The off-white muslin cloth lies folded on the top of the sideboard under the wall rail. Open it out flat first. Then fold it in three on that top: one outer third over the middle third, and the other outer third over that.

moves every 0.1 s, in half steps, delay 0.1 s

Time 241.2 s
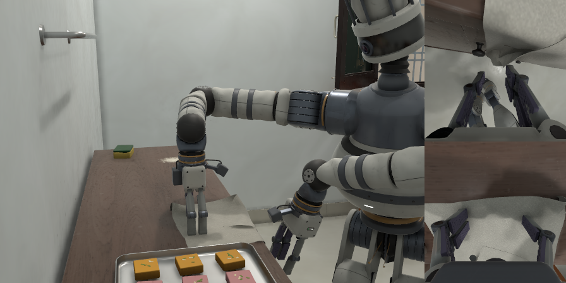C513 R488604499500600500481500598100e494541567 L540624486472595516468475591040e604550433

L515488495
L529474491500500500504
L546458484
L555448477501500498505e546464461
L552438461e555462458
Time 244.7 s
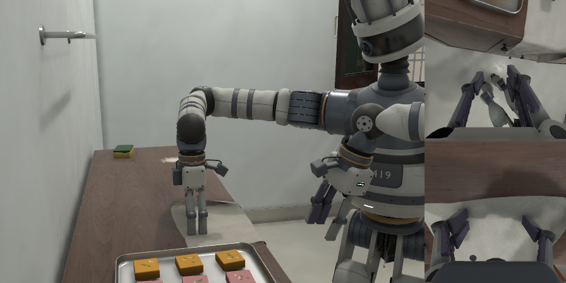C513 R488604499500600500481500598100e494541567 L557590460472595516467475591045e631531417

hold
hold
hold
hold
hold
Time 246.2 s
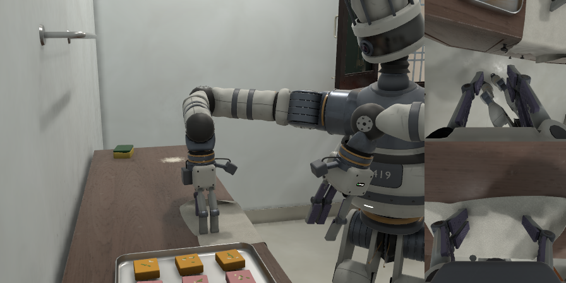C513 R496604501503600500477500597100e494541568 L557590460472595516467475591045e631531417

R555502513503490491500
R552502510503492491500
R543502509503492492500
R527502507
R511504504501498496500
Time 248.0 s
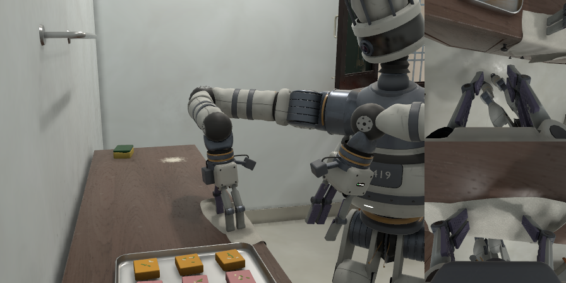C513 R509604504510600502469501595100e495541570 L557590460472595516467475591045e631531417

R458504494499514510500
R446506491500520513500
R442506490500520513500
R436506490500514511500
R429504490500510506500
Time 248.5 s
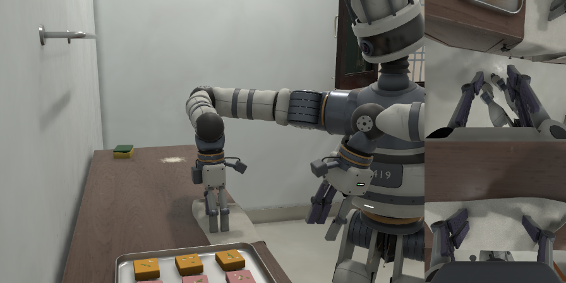C513 R499604502502600500481500598100e495541569 L557590460472595516467475591045e631531417

R425504490
R423506490500504500500
R423506490502504501500
R423506490501504503500
R424506488
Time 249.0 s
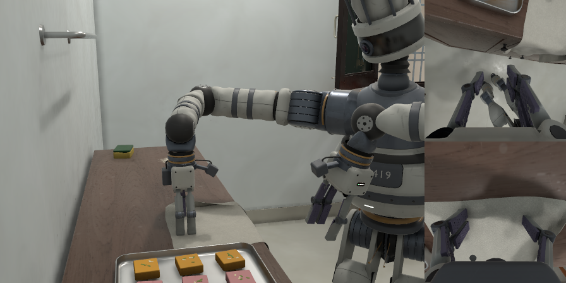C513 R478604499501600500487500599100e493539564 L557590460472595516467475591045e631531417

R422506487501502503500
R422506487501502503500e492504461
R422506487
R424504488501506504500
R422504485499512508500
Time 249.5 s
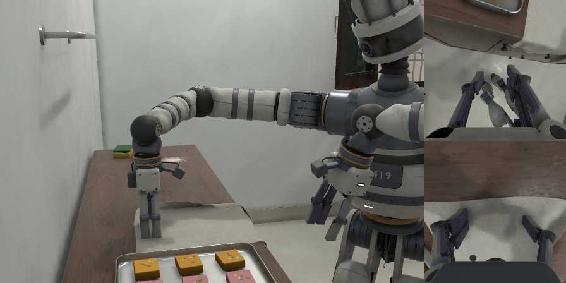C513 R461604496501600500488500599100e492539555 L557590460472595516467475591045e631531417

R426504487498518512500
R426502489499520515500
R429502490498512518500
R434502489498504518500
R442502490498502518500
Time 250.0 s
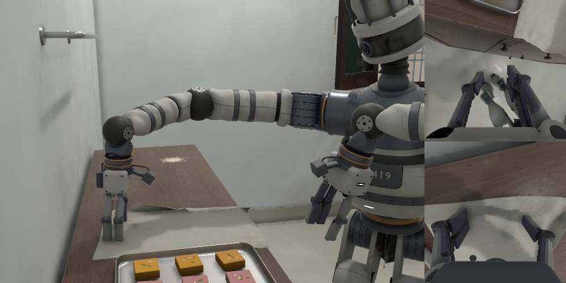C513 R441604492491600499501501600100e491539542 L557590460472595516467475591045e631531417

R450498493498500516500
R472480496500500511500
R496458499
R524436504500498500500
R549430511501494496500e502472549
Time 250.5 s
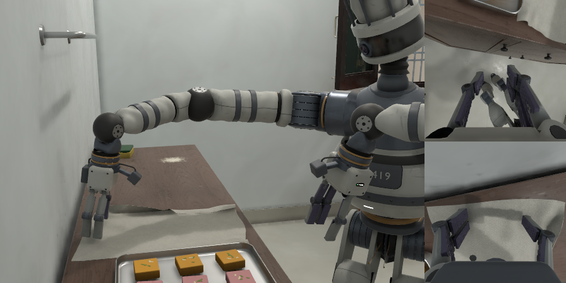C513 R434598491483599498501502600100e492536541 L557590460472595516467475591045e631531417

R574446518503490492500e500486561
R593464520502486488500
R604478524503484484500
R604476524503484484500
R598478522505486485500
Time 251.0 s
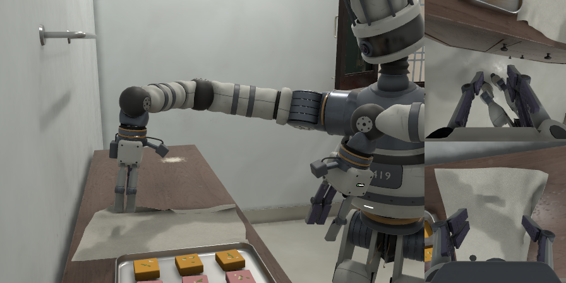C513 R455586496490599498490501600100e493534558 L557590460472595516467475591045e631531417

R590480521505488485500
R571486516503490486500
R551490512502492488500
R528494506
hold
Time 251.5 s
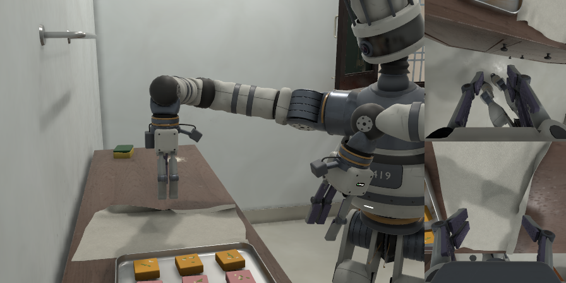C513 R474582500498600499481500598100e494534565 L557590460472595516467475591045e631531417

hold
R500502500
hold
hold
R517506506500502500482
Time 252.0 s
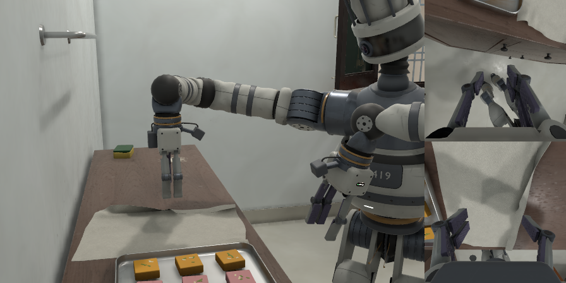C513 R474582500500600500481500598100e494534564 L557590460472595516467475591045e631531417

R538514513500504500460
R558522521500506500460
R572528525500506500460
R575538528501506498500
R569544526501506496460
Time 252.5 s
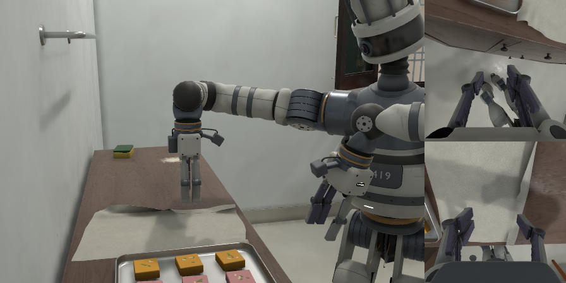C513 R487587505498600500485500599071e495537571 L557590460472595516467475591045e631531417

R543548515501504496460
R517550506
R504542501
R500532500
R500524500
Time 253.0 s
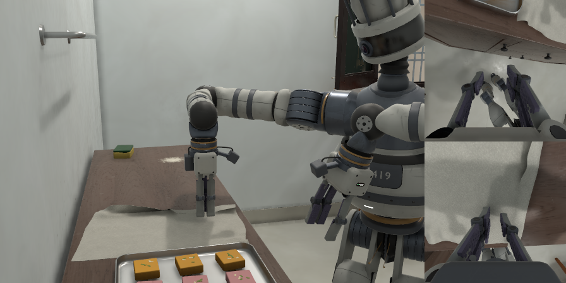C513 R495599508500600501488499599020e497541575 L557590460472595516467475591045e631531417

R500522500500500500514
R500514500
hold
hold
hold
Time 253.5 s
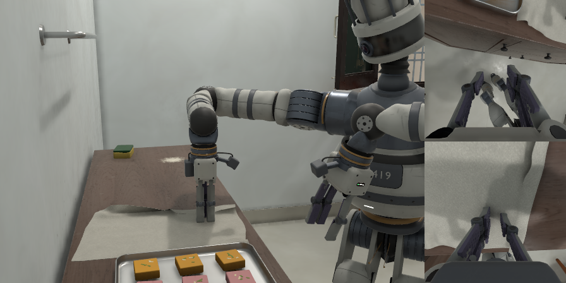C513 R495602507500600500488500599021e497542575 L557590460472595516467475591045e631531417

R500506500500500500500
R499506502500500500514
R499506508
R500506513500500500519
R498506516
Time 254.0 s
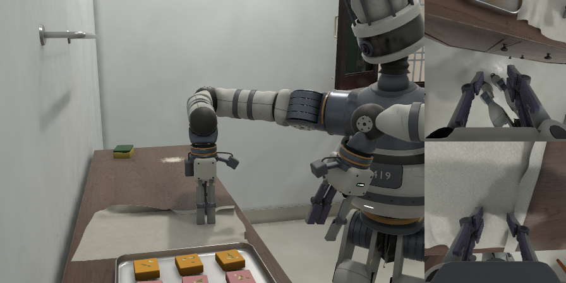C513 R495602509500600500488500599058e497542576 L557590460472595516467475591045e631531417

R498504518502500501518
R497504520
R498504518500500500517
R498504516
R498504516500500500517
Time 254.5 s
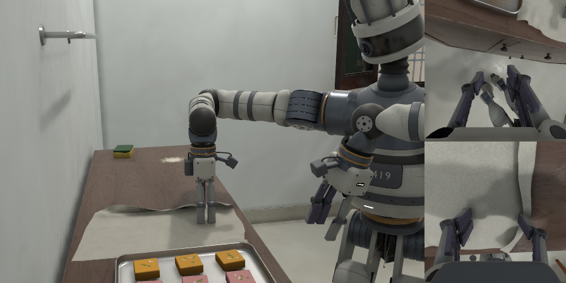C513 R494603513500600500488500599090e500545581 L557590460472595516467475591045e631531417

R497506516
R497508516
R498510516
R498510516
hold
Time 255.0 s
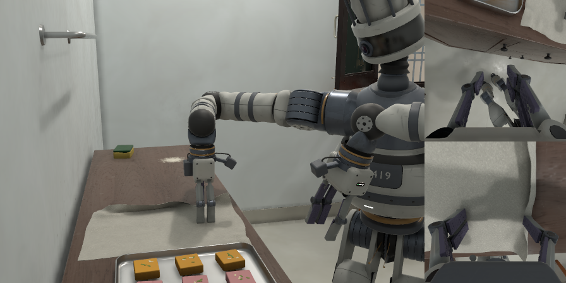C513 R494605517500600500488500599104e502547585 L557590460472595516467475591045e631531417

R500502506
R499482502
R499458497502500501497
R488440473502498501500
R478436448501496498500
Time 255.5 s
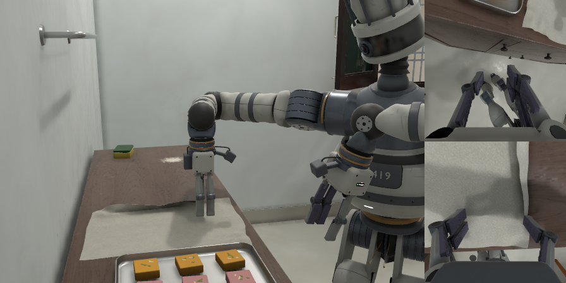C513 R493599517499600500488500599104e502547585 L557590460472595516467475591045e631531417

R468442427501492498500
R467456425500492500500
R472468435499494502500
R481478453499496502500e488482451
R488488474
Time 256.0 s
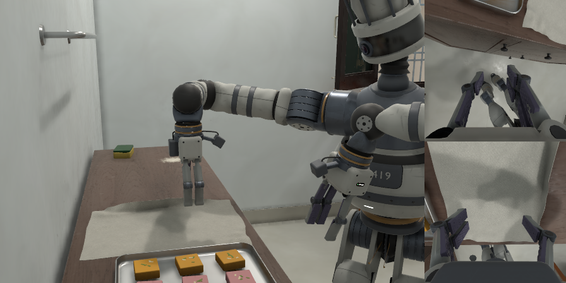C513 R486587501500600501482499598101e495536568 L557590460472595516467475591045e631531417

hold
hold
hold
hold
R502500511499498496495 L482500504499500504500
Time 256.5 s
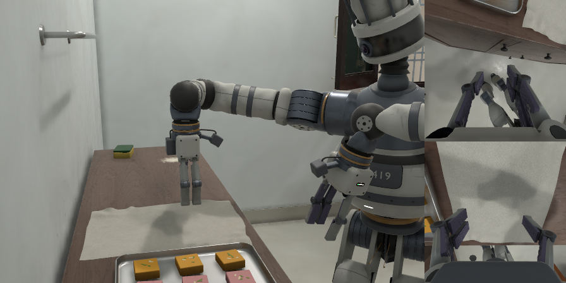C513 R485586499500600500482500598101e494535565 L557590460472595516467475591045e631531417

R503500527499496491487 L461498509497502509503
R504502542498496489500 L438496514495504513500
R505504551499496485478 L420496516494504517500
R507504558500496483500 L409496519491504520500e443506529
R506502561500496481492 L403494521490506522503e442510533
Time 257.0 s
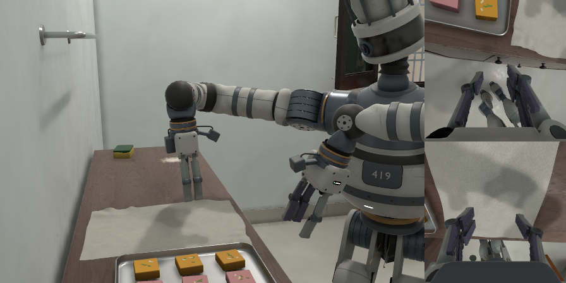C513 R486586508509600499479503598079e496538572 L542589463463592513472475593048e623531420

R507502564500496481500 L402494520492506523500e443510535
R507504564501496479492 L402496520494506523500e445512536
R509504565501496479500 L399494522491506525500e446514540
R508502562500496481493 L402494520491504525500e449514543
R507502558500496483500 L409494519492504523500e453514543
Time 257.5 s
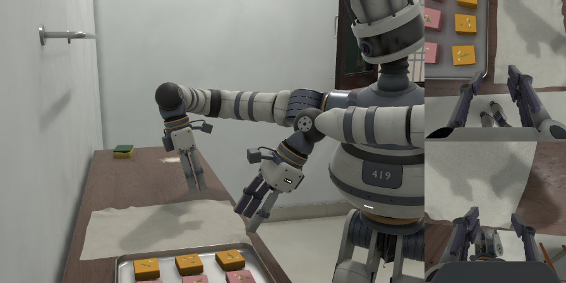C513 R488587526528596498476509597055e502546586 L514588469446584509482478596049e605534433

R505502551500496483497 L418496516493504521503e461516539
R505502540500496487500 L437496512494504517500e470514532
R503500529501496492500 L454496509495502513500e481510523
R503500516 L477500505
hold
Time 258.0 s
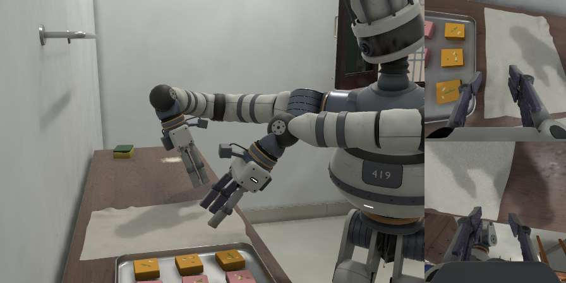C513 R490587535537593499474512596052e506549590 L500587472437578507487481597052e598537440

hold
L501500498499500502500
hold
hold
hold
R502518488501500498493 L497516509500500500493
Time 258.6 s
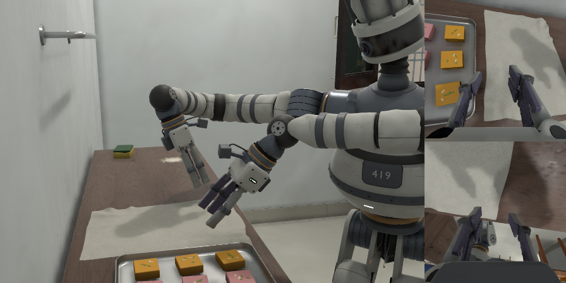C513 R490587535537593499474511596052e506549590 L499587472436577507487481597052e597537440

R504536478501500498486 L497534516500500500486
R503544473 L496542518
R502540477 L497540516
R501534485 L498534512
R500528494 L499528504
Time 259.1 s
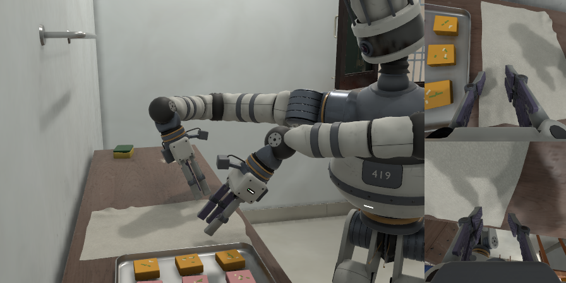C513 R490595531538592500474511596042e504548588 L499595476436577507488481597038e595541443

R501524498 L500524500e500520500
R500524500 L500524500
R500516500497502501500 L500514500504502501500
R500504500497502501491 L500504500506504502490
R500506500496498501500 L501502498508500501500
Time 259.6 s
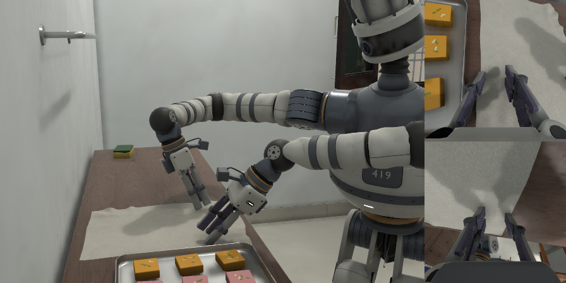C513 R490601530538593499474511596038e504548588 L498600476436576508488480597038e595545443

R500506500494492500481 L500504500509494499481
R499506497492484499500 L501504504513488498500
R498506493490476499472 L500502506516482497489
R500506489489478500500 L499502508516482497500
R499504491491482501495 L501504509511484498495
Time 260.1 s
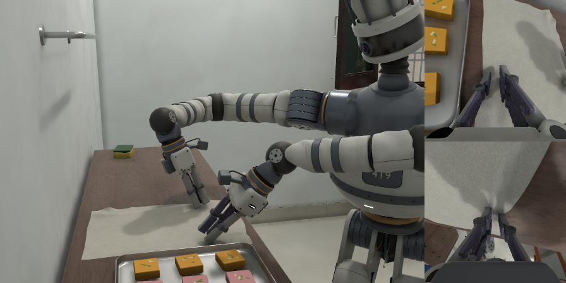C513 R490601529538592499464516592009e504548588 L499601477435576511481470594010e596546442

R500504489496490501495 L500502511506492500495
R500504489498496499500 L499502508
R500506489 L499502508
R501506492 L499502508
hold
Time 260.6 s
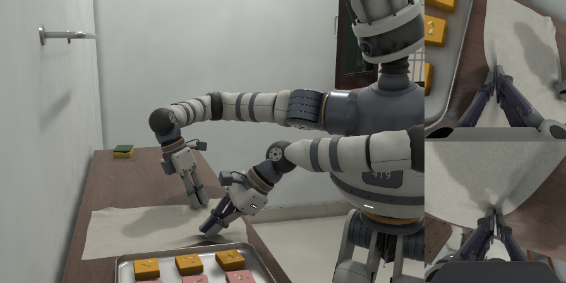C513 R490601527538593498457520588003e503547586 L499601479435575511475465590002e595546442

L499502502
hold
hold
R504482501494500498500 L502482501e501494498
R511460504486500497500 L504460501e504480495
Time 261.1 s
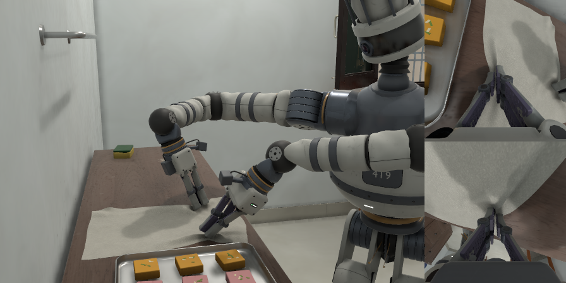C513 R490601526538593498457520588003e503547586 L499601480435575511475465590002e595546442

R517442506480500497500 L508440503e507468492
R521434505480500495500 L514436503e508464490
R529426508475500493500 L524428504e514458486
R538422511469500491500 L534422506e519450483
R547418512465500492500 L543416509e526446481
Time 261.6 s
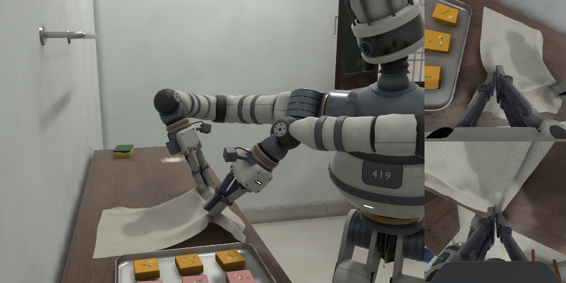C513 R496584528541589480458538582002e510553595 L503584480435575510475466590002e599535439

R550416514463498491500 L549416511e528448482
R552414514463498491500 L550414509501500498500e529448485
R552416514463498489500e531524521 L552414510e530448487
R552418514464498487500e532510524 L552416510e531450490
R553422512466496488500e527508520 L552420510e530452494
